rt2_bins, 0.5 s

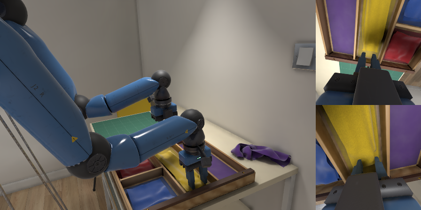R 550 -100 813, 8 0 -100, 100 -1 8, 38. L 541 112 906, 4 0 -100, -100 1 -4, 18. Base. Camera 209 -612 1286, 37 88 -31, 91 -41 -7

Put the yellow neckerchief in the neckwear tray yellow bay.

0 129 128 128 128 138 128 185 128 128 128 128 128 128 205 128 128 128
